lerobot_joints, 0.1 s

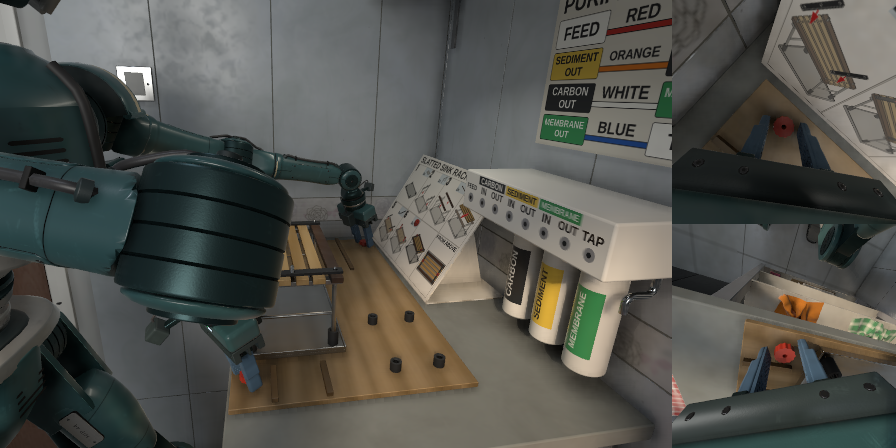R joints 86 17 -118 120 -124 64 80, 325 -6 26, 21 14 -97, -57 82 0, 39. L joints 63 45 -61 36 63 -61 25, 602 560 28, 29 20 -94, 57 -82 0, 39. Torso joints 403. Base. Camera 398 -526 432, 11 95 -31, 99 -10 3
{"right_j1.pos": 86.2, "right_j2.pos": 16.7, "right_j3.pos": -117.9, "right_j4.pos": 120.4, "right_j5.pos": -124.3, "right_j6.pos": 64.2, "right_j7.pos": 79.9, "right_grip.pos": 35, "left_j1.pos": 62.9, "left_j2.pos": 45.1, "left_j3.pos": -60.9, "left_j4.pos": 35.5, "left_j5.pos": 63.3, "left_j6.pos": -61.3, "left_j7.pos": 24.9, "left_grip.pos": 35, "t1.pos": 403.4, "forward.pos": 0.0, "left.pos": 0.0, "turn_left.pos": 0.0}

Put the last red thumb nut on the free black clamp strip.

{"right_j1.pos": 86.2, "right_j2.pos": 16.7, "right_j3.pos": -117.9, "right_j4.pos": 120.3, "right_j5.pos": -124.2, "right_j6.pos": 64.2, "right_j7.pos": 79.9, "right_grip.pos": 0, "left_j1.pos": 62.9, "left_j2.pos": 45.0, "left_j3.pos": -60.9, "left_j4.pos": 35.4, "left_j5.pos": 63.3, "left_j6.pos": -61.2, "left_j7.pos": 24.8, "left_grip.pos": 0, "t1.pos": 403.4, "forward.pos": -0.2, "left.pos": 0.1, "turn_left.pos": 0.0}
